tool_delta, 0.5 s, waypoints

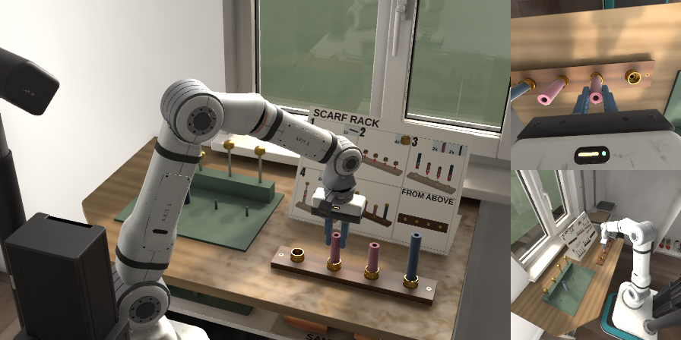R 175 940 1277, 0 100 0, -93 0 36, 23. Base. Camera 1038, -1 51 86, 100 1 0

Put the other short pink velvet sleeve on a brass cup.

R500499506500500500477 B500500500
